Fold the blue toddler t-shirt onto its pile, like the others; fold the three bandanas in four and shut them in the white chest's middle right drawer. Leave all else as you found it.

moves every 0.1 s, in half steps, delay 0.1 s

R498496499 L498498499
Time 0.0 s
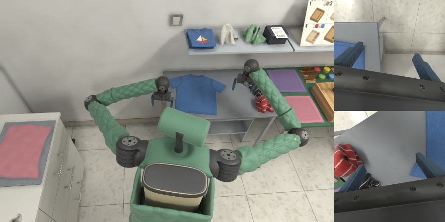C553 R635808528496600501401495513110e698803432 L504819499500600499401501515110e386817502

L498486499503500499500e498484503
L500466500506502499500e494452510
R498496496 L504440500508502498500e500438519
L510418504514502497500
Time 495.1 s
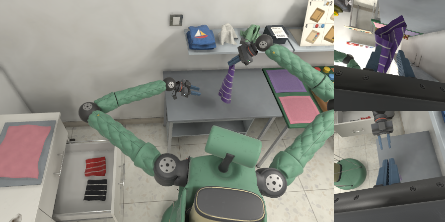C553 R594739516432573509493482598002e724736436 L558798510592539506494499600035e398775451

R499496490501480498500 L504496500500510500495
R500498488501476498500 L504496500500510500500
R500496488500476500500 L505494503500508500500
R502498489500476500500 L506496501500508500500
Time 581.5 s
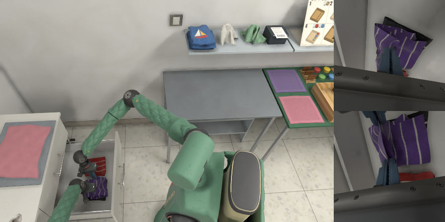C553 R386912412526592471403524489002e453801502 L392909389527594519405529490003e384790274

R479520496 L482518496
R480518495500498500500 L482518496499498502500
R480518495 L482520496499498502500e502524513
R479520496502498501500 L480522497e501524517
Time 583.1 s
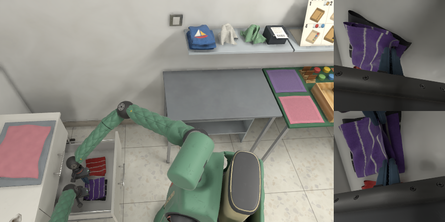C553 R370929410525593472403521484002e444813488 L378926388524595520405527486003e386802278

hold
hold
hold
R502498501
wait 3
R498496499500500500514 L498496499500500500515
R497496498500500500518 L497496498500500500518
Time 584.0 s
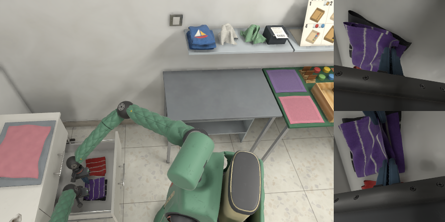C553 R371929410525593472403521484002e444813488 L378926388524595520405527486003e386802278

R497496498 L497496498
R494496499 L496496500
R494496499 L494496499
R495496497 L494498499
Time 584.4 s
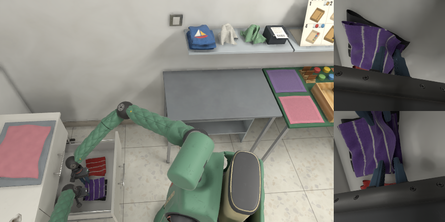C553 R369929410525593472403521484020e444813487 L377926388524595520405527486021e386802278

R497496498 L496498500
R497496498 L498498499
hold
hold
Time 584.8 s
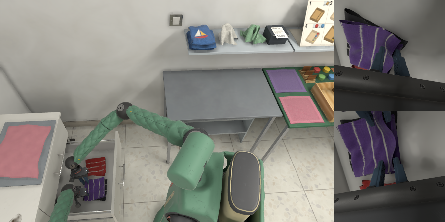C553 R368928410525593472403521484020e443813487 L376926388524595520405527486021e386803278

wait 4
R500498500500500504500 L498496499500500504500
R498498499500498507500 L496496500499500509500e499496513
R496496500498498511500 L493498500499498513500
R492496498498500515500 L491498499498498515500
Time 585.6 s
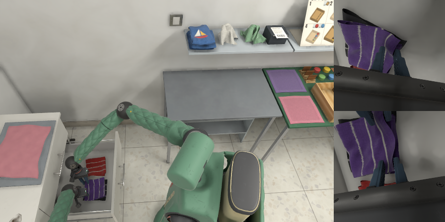C553 R368929410522593472403518484020e443813487 L375926388521596520404524485021e385801278

R489498498498500518500 L488498497497500517500
R485498498497500517500 L485496498498500518500e499500513
R479498496497500517500 L480496497498500518500e501512506
R477498495498500515500 L477498495497500517500e502518504
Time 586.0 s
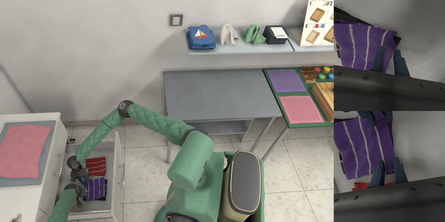C553 R365929410511595470402507483020e445812490 L372927388509598519402512484021e385797281

R482494496498500515500 L480496497498500515500
R491490499499500513500 L489490498499500513500
R497478501498500511500 L496478500498500511500
R500468500499500509500 L500470500498500508500
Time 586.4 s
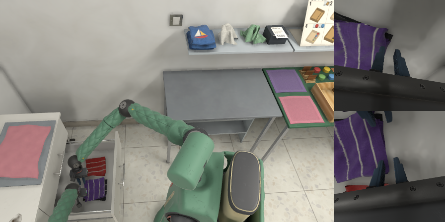C553 R361928409501595469402496483020e447812491 L369927387498599517401501484021e384796281

R499466502500502507500 L503468499499500506500
R501468498500500504500 L503468499499500506500e500502496
R503470499498500503500 L504470500e503518488
R506474501 L504472500e503520488
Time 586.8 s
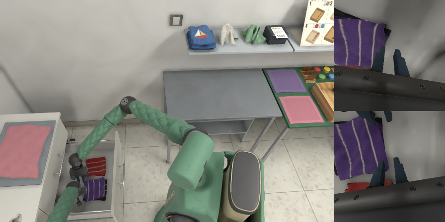C553 R361922409496595468402491484020e448808495 L369921388493599516401495485021e384791280

R508474502 L506474499
R509474501 L508474502
R509472501500502500500 L510472504
R509472501 L511472502500502500500
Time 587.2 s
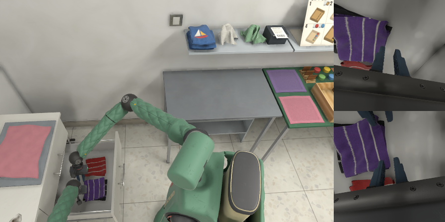C553 R362917410495594467402490484020e450805498 L370916388493599516401495485021e384791277

R512472500 L512474500
R513474501e499490502 L513474501
R515474502 L513474501
R515474502 L513476501
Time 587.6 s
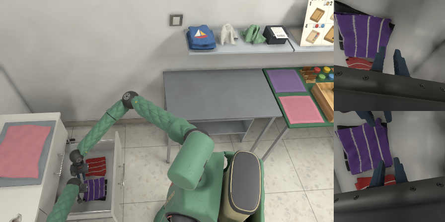C553 R364912410495594467402490485020e452801500 L372911388493599516401495485021e384788275

R512480503 L512480500
R511484502501502498500 L509484501
L507490500500502500500
hold
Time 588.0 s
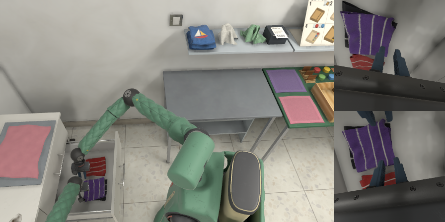C553 R367908411495594468402490485020e453799503 L374907389493599516401495485021e384786275

L501498498
hold
R503494499 L503494499
R507480500501496503500 L508480498e500496504
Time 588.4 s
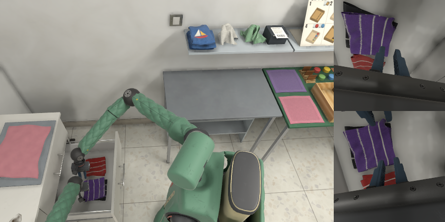C553 R367908411496595468402490486020e453799503 L374907389493599516401495486021e384786275

R515462502502494504500 L512464496500502500503e499482502
R524442503504490505500 L520444494498504499500
R533432504504488505500 L529434495497504498505
R536424506506488506500 L529424495497504501500
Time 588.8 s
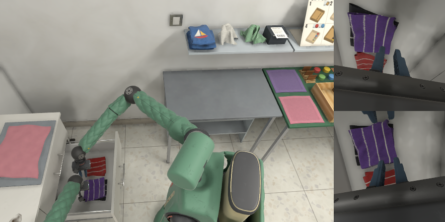C553 R370901412495595469403488481020e456794506 L377900388494599515401495488021e384781273

R541430506507486504505e517460518 L531428491497504498503e503462495
R541438506505486503500e517462518 L530432490497504498500e502462492
R541444506504486505500 L528432489497504498500e504464490
R544456508504486505497 L529434487497504498500e505468489
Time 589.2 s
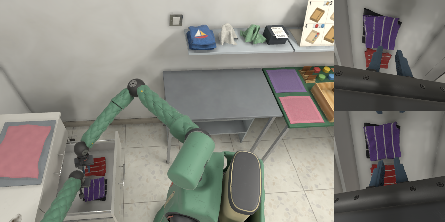C553 R378886413494596472405485471025e461784512 L383884387494599513401496491029e385770270

R545460507506484506500 L528432489497506498507e505464491
R550468507509480508500 L532436487497506498500e506468487
R552470506511476509500 L530436481496504500504
R554474508511474509500 L529438476496504500500
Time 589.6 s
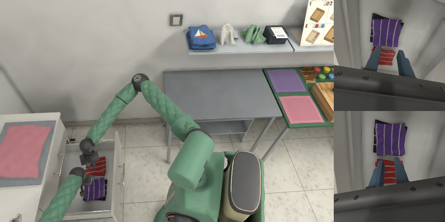C553 R388878415492597476411482459022e468778517 L389871384496599511400497495036e386761266

R558476510510472511500 L531438472497504498504
R562480510510472511500 L530440471497504498500e511470471
R560480509511474509503 L528444470497506498504e511470474
R560482506511472509500 L528444470497506498500e512472477
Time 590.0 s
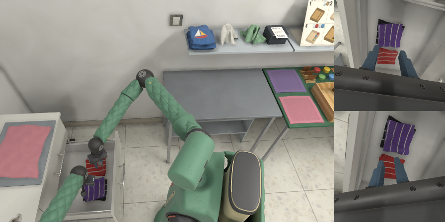C553 R401874418488597481423479440022e475774521 L396858378497600508400497498044e389753260

R558488505510472511504 L528450470497504498504e511478474
R558492505510472511500 L528454470497504498500e511482479
R558496505510474511500 L527456472497504498504e511482479
R556500504511474509500 L524460473497504498500
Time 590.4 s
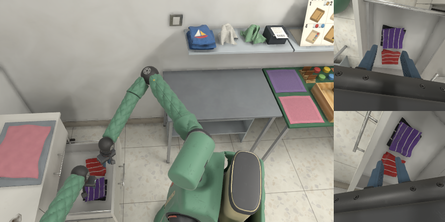C553 R413871419484598485439478424026e482772526 L401847372498600506400498501051e392746253

R556506504511472509500 L524462473498504499504
R555508503510474511500 L524464473498504499500
R556514504510474511505e520508510 L523466474497502501505
R553516502510474511500e515508507 L522468476496502500500
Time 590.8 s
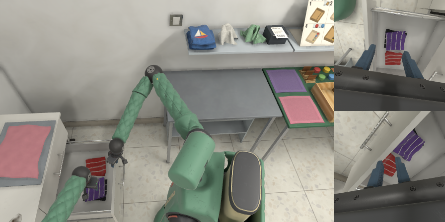C553 R425873421478597489457481412026e489772529 L406839366499600504400499504059e395741247

R553520502510472511503e515510507 L521468473497504498504
R547524501510474511500 L521472473
R540526499510474511500 L520470475498502499503
R533530499511474509500 L520472475498504499500
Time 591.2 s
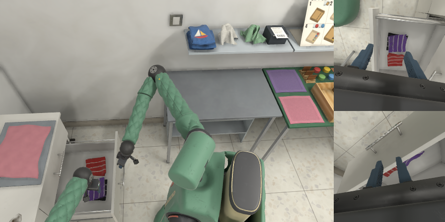C553 R436877422472596491477484404029e493774531 L411832361500600502400500506068e398738242

R528534501509476508500 L520474475498504499504
R522546502508480510500e524570510 L519476477498502499500e511488486
R520558503506482509500e536594510 L521478478498502499503
R518572502507482507500e515576502 L520480479497502501500
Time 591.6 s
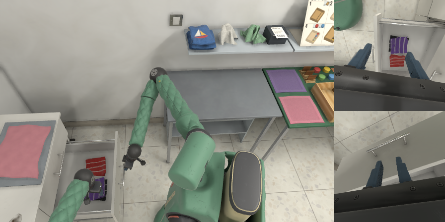C553 R442886422467594492496491401029e496783532 L414827356500600501400500509075e401735237

R512576500506482509500 L516480477497502501500
R508566498505486508500e503552495 L513484480498502499500
R506548499504490505500e511550497 L511490486
R504526500e508534495
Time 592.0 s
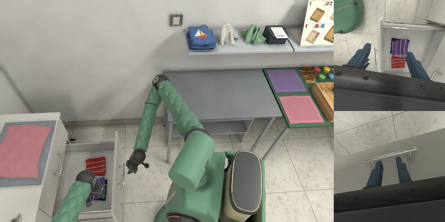C553 R444901422463593492509495400029e499797532 L418823351500600500401500510078e404732234

Re503510499 L502496497500500500505
hold
hold
hold
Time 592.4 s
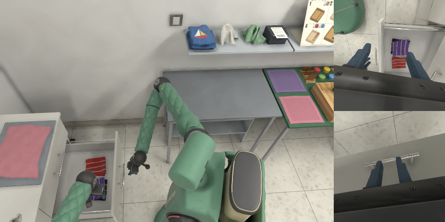C553 R445905423463592492511496401029e501801532 L419823351501600500401501510079e405732233

R501498498 L501498498500500500497
hold
hold
hold
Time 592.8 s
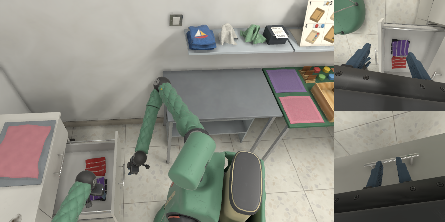C553 R445905423463592492511496401029e501801532 L418823351501600499401501510080e405732233

R498506499
R497516501
R494526501
R493532500
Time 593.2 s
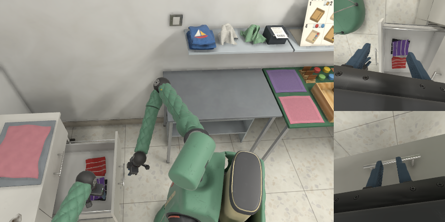C553 R444908423463592492511496401029e500802532 L418823350501600499401501510080e405732233

R490534501
R488532500
R486528501
R484528499
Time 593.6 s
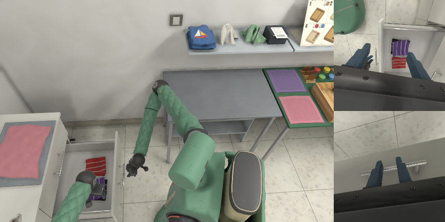C553 R441916423463592492511496401029e498806530 L418823351501600499401501510080e405732233

R485522498
R486514496
R488506497
R491500499
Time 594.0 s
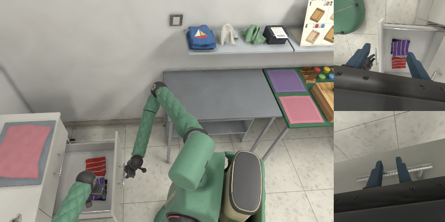C553 R438920423463592492511496401029e496809528 L418823351501600499401501510080e405732233

R492496498
R492496498
R492498498
R492498498
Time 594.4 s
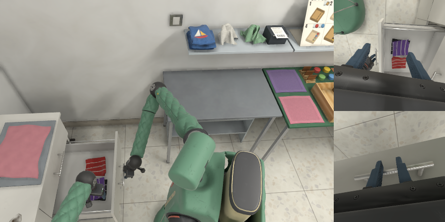C553 R436920423463592492511496401029e494809528 L418823351501600499401501510080e405732233

R489496498
R488496497e479492492
R485496498e479492492
R482496498e484498492
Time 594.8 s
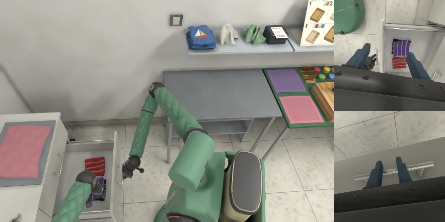C553 R434921423463593492511496401030e492808527 L418823351501600499401501510080e405732233

R480496497
R479496496
R485496498
hold
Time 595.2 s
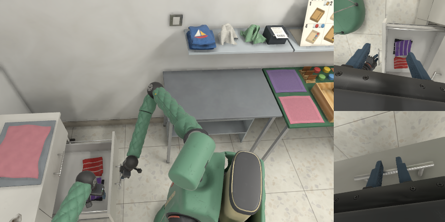C553 R430921422463593492511496401029e490808526 L418823351501600499401501510080e405732233

hold
R494496499
R488496497
R480496497
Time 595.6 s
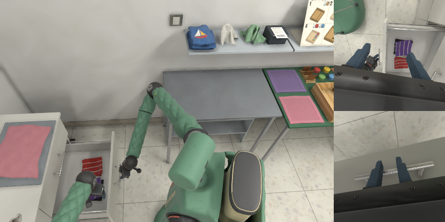C553 R429921422463593492511496401029e489808526 L418823350501600499401501510080e405732233

R476496497
R472496497
R469496497
R467496496
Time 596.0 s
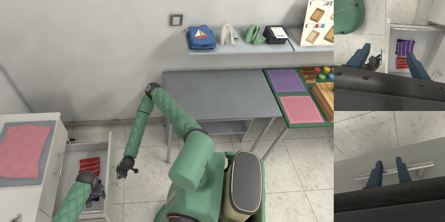C553 R424921422463593492511496401030e487807525 L418823351501600499401501510080e405732233

R464496497
R464494497
R463494496
R461494495
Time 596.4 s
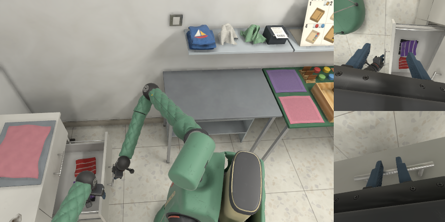C553 R417921421463593492511496401029e483807523 L418823350501600499401501510080e405732233

R459494494
R461494495e468490483
R463494496e469492481
R460496496
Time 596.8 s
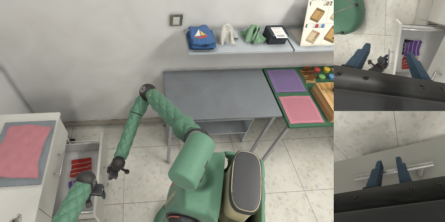C553 R409921421463593492511496401029e477806520 L418823351501600499401501510080e405732233

R460496496 L503498499
R460496496
R460496496
R460496496
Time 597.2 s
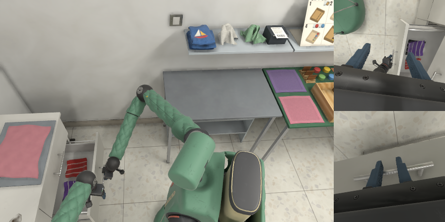C553 R400921420463593492511496401029e473805517 L418823351501600499401501510080e404732233

R460494496
R463494496
R461494495
R461494495
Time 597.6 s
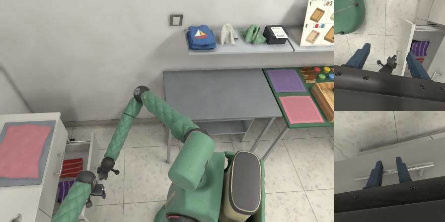C553 R392921419463593492511496401030e468804514 L418823351501600499401501510080e404732233

R461494495
R460494496
R462494497
R462494497e471494478
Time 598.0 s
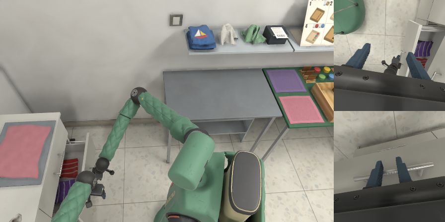C553 R384921419463593492511496401029e464804511 L418823351501600499401501510080e404732233

R460494496
R460494496
R461494495
R461494495
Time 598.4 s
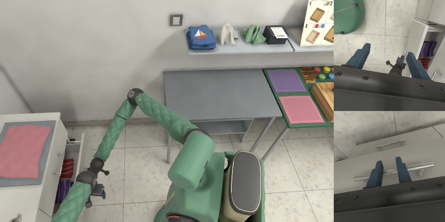C553 R375921418463593492511496401029e459803507 L418823350501600499401501510080e405732233

R461494495
R462494497
R462494497
R464494497
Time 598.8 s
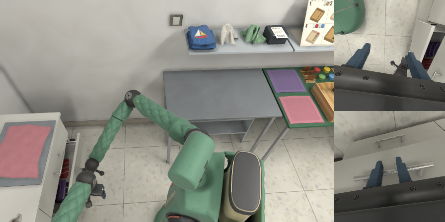C553 R367921417463593492511496401029e455803503 L418823350501600499401501510080e405732233

R466494498
R467494496
R469494497
R473494498
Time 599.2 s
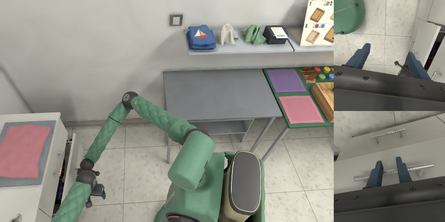C553 R360921417463593492511496401030e451803500 L418823350501600499401501510080e405732233

R476494497
R480494497
R485494498
R487494499
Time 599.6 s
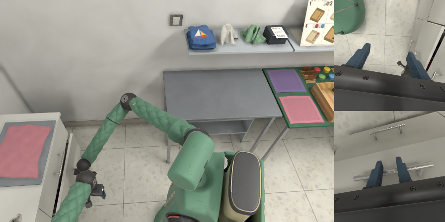C553 R355921417463593492511496401030e449803497 L418823350501600500401501510080e405732233

R487494499
R489496498
R493496500
hold
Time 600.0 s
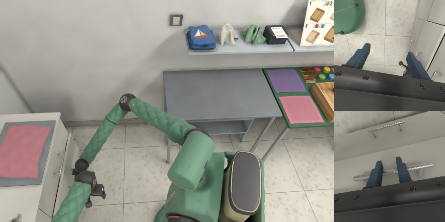C553 R352921416463593492511496401030e448803496 L418823350501600500401501510080e405732233

R500496500
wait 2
R500496500
R497496501
R496496500
R494496499
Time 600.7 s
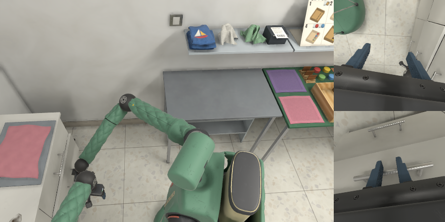C553 R352921416463593492511496401029e447803495 L418823350501600500401501510080e405732233

R494494499
R496494500
R496496500
R496498500
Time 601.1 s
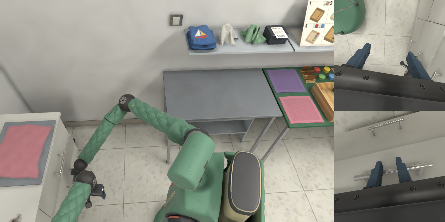C553 R350920416463592492511496401029e447803494 L418823350501600500401501510080e405732233

R496498500
R496498500
hold
R497498501
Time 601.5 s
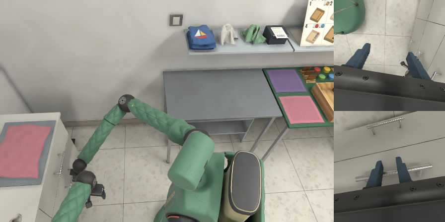C553 R349920416463592492511496401029e446803494 L418823350501600500401501510080e405732233

R497496501
R496496500
R496496500
hold
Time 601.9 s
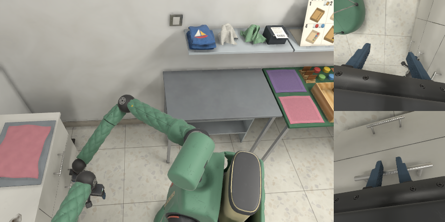C553 R348920416463592492511496401029e446803493 L418823350501600500401501510080e405732233

R497498501
R496498500
R493496500
R503496499
hold
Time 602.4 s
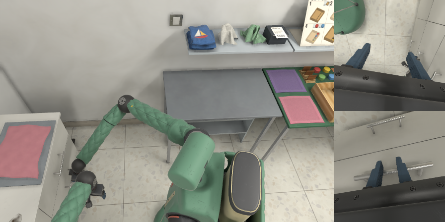C553 R347921416463593493511496401029e445803493 L419823350501600500401501510080e405732233

hold
R500498500
hold
hold
R516492501500498500507 L502498501500500500530
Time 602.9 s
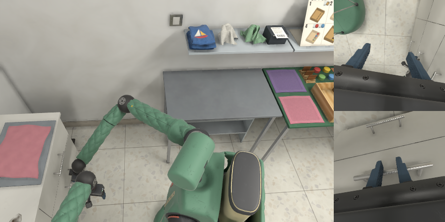C553 R347921416463592492511496401029e445803493 L418823350501600500401501510080e405732233

R537488501500500500519
R553482505
R566476503500500500526 L503496499
R568470504501500498500
